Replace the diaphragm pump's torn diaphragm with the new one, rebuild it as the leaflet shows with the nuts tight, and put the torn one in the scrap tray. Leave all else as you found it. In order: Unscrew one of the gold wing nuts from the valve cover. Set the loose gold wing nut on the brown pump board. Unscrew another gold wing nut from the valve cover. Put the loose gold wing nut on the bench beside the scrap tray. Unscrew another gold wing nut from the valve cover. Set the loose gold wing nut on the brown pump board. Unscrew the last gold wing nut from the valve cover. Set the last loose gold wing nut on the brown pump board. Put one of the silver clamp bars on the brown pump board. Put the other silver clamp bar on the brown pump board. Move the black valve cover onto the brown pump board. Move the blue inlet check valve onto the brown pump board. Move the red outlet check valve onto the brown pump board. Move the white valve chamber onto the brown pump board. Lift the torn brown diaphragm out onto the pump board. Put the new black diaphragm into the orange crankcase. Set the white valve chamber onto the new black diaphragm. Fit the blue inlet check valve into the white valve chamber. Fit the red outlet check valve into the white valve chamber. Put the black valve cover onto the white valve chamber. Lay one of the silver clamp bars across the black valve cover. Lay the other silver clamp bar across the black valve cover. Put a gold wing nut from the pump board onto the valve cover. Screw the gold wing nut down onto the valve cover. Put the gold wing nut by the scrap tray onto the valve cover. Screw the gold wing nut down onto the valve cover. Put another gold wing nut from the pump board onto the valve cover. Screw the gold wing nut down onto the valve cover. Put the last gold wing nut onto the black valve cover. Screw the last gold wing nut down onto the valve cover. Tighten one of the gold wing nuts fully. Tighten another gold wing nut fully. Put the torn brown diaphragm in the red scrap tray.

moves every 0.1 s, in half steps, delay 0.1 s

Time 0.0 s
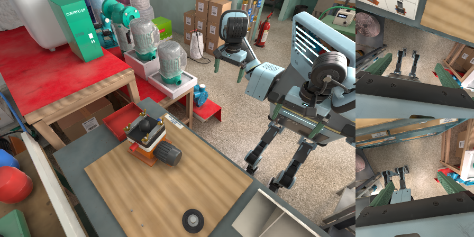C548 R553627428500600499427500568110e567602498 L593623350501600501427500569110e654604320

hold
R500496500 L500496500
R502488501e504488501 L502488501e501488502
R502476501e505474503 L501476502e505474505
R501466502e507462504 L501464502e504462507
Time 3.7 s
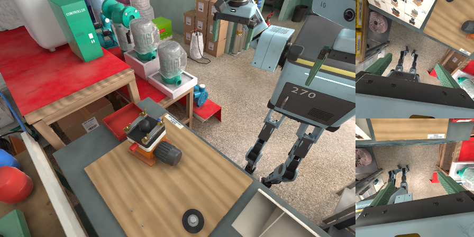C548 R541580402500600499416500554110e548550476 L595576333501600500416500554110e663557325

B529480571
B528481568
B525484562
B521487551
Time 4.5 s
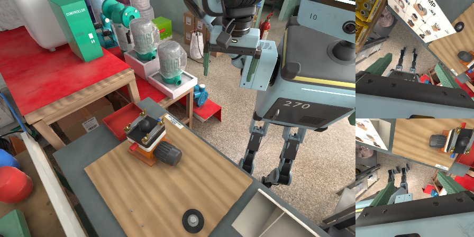C548 R533580361500600500404500528110e520550434 L604576310500600501404500529110e672557321

hold
hold
hold
hold
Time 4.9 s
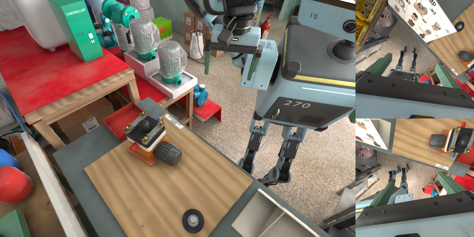C548 R534580362500600499404500528110e520550435 L604576310500600501404500529110e672557321

hold
hold
R477514508500504500500
R448528515500508500474
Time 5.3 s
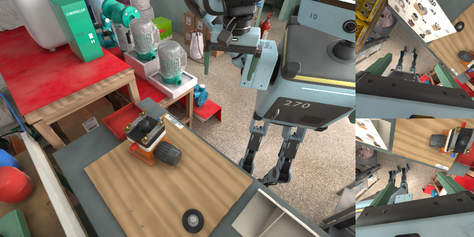C548 R532581363500600499404500529110e519551435 L605576310500600501404500529110e672557321

R427544524500508500500
R420554528500508500500e466552532
R418560528500508500500e483538539
R418562528500508500500e493528540
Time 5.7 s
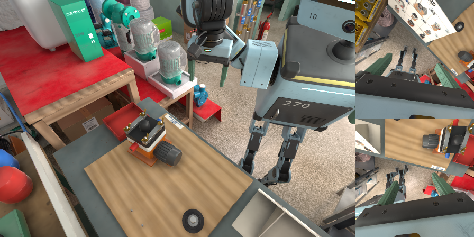C548 R515592368500600499407501536084e513561442 L604576310500600501404500529110e672557321

R418564528500508500500e498524537
R418564528500510500500e492532531
R416564527501510502500e483544524
R416564527501508502500e480548520
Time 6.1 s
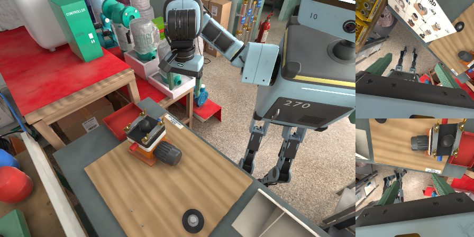C548 R498606374500600499409501542084e510569449 L604576310500600501404500529110e672557321

R418564528500508500500e485542517
R416564527500510500500
R416566527499510502500
R418566526499510502500
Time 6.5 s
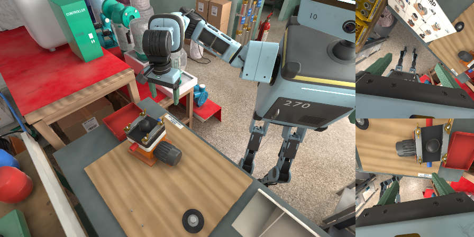C548 R480620381501600499412501548084e507577452 L604576310500600501404500529110e672557321

R423566525499510502500
R427562524502508501500
R443552518502508501500
R461538512499508502500
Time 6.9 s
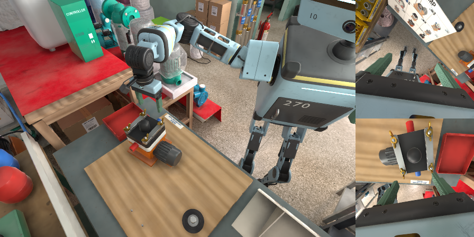C548 R465633386501600500415501553084e505582451 L604576310500600501404500529110e672557321

R482520505499506502500
R495506503
hold
hold
R526508486500502500466
